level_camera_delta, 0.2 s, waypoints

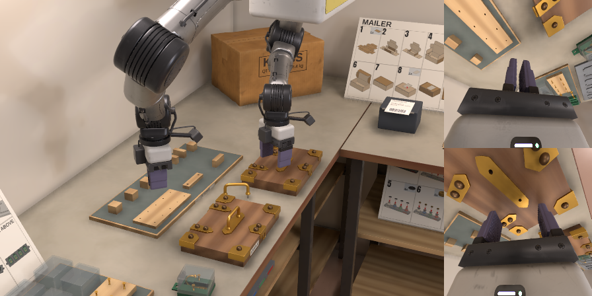R 140 782 1592, 0 100 -1, 54 0 -84, 68. L -153 700 1304, 0 100 0, 30 0 -95, 9. Base. Camera 1648, 0 43 90, 100 1 0

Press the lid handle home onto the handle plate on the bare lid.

R485498483500535500513 L501500498500500499501 B500500500
